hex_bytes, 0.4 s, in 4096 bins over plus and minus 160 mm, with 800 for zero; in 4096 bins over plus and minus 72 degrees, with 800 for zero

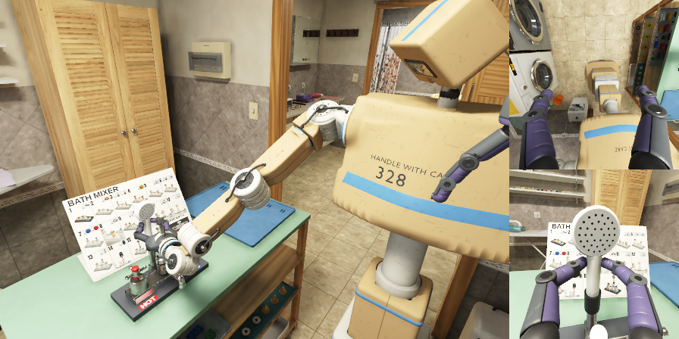R -341 530 760, -66 -1 75, 75 0 66, 17, tips 0 -17 144, 0 16 145. L 297 167 267, -1 100 -1, -78 0 62, 126, tips 0 75 146, 0 -74 147. Base. Camera 759, 0 40 91, 100 -1 0

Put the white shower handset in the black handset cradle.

80C801800800800800CA28006D886B8009858A0801801800800800800000800800800800800800800800800
